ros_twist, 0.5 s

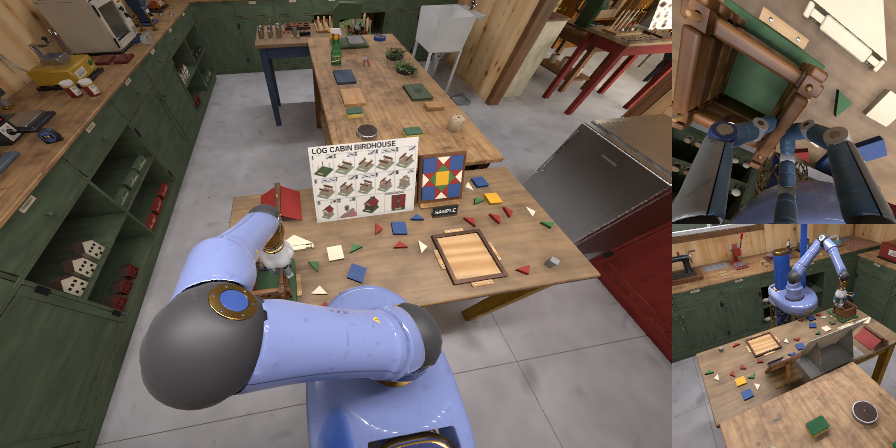R 316 266 113, -3 3 -100, 2 -100 -3, 9, tips 0 -18 145, 5 8 141, -5 8 142. Base. Head -8 55. Camera 11 141 769, 57 -8 -82, -14 -99 0

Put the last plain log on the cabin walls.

twist: {linear: {x: 0.000, y: 0.000, z: -0.019}, angular: {x: 0.00, y: 0.00, z: 0.00}}
gripper: {position: 0.018}
thumb: {thumb_x: 0.000, thumb_y: 0.000, thumb_z: 0.000}
index: {index_x: 0.000, index_y: 0.000, index_z: 0.000}
middle: {middle_x: 0.000, middle_y: 0.000, middle_z: 0.000}
cmd_vel: {linear: {x: 0.000, y: 0.000}, angular: {z: 0.000}}
head: {pan: 0.00, tilt: 0.00}
